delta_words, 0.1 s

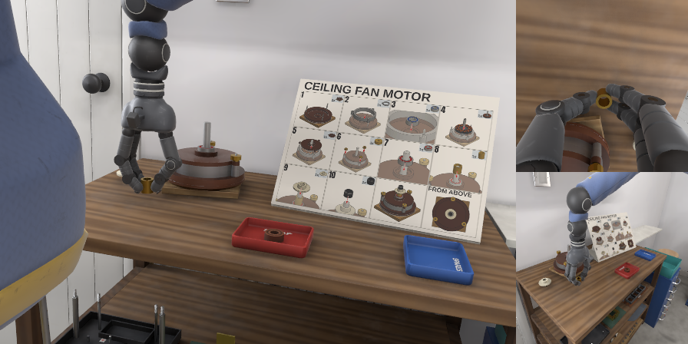R -207 303 978, 0 100 0, -97 0 24, 12, tips 0 -18 176, 15 16 177, -15 17 178. Base. Camera 350, 2 26 96, 100 -7 0

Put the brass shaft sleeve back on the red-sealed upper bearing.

R right 13 up 47 away 16 tipaway 0 close 11t500512495i500491497m500488496 B500500500
